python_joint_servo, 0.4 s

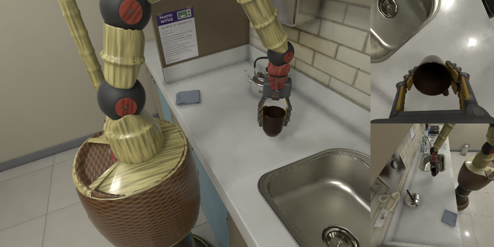R joints -3 19 33 97 1 30 -52, 552 33 1024, -1 1 -100, -82 58 1, 77. Torso joints 397. Camera 59 -608 1654, 17 77 -61, 93 -32 -15
arm.servo_j([-0.057, 0.338, 0.582, 1.699, 0.016, 0.528, -0.913])
arm.gripper.move(0.077)
torso.move(0.397)

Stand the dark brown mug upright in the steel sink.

arm.servo_j([0.131, 0.342, 0.582, 1.689, 0.004, 0.531, -1.056])
arm.gripper.move(0.068)
